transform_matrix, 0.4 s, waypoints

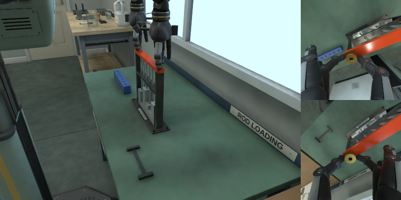R 451 -54 296, 0 0 -100, 52 85 0, 29, tips 0 -25 145, 23 85 142, 0 21 146, -23 79 144. L 448 196 296, 0 0 -100, -49 -87 0, 29, tips 0 25 144, 23 -89 140, 0 -22 147, -23 -84 143. Base. Camera 159 -751 570, 30 82 -49, 94 -35 -1
right matrix: -0.854 0.521 -0.002 0.451 0.521 0.854 0.001 -0.054 0.002 0.000 -1.000 0.296; gripper: 0.029; thumb: 0.000 -0.025 0.145; index: 0.023 0.085 0.142; middle: 0.000 0.021 0.146; ring: -0.023 0.079 0.144
left matrix: 0.873 -0.487 -0.003 0.448 -0.487 -0.873 0.001 0.196 -0.003 0.000 -1.000 0.296; gripper: 0.029; thumb: 0.000 0.025 0.144; index: 0.023 -0.089 0.140; middle: 0.000 -0.022 0.147; ring: -0.023 -0.084 0.143
base: 0.000 0.000 0.000

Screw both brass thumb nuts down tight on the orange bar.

right matrix: -0.922 -0.387 0.004 0.450 -0.387 0.922 0.001 -0.054 -0.005 -0.001 -1.000 0.297; gripper: 0.036; thumb: 0.000 -0.028 0.144; index: 0.023 0.094 0.136; middle: 0.000 0.026 0.146; ring: -0.023 0.091 0.138
left matrix: 0.904 0.427 0.003 0.447 0.427 -0.904 0.000 0.196 0.003 0.002 -1.000 0.297; gripper: 0.036; thumb: 0.000 0.027 0.145; index: 0.023 -0.098 0.133; middle: 0.000 -0.026 0.147; ring: -0.023 -0.096 0.135
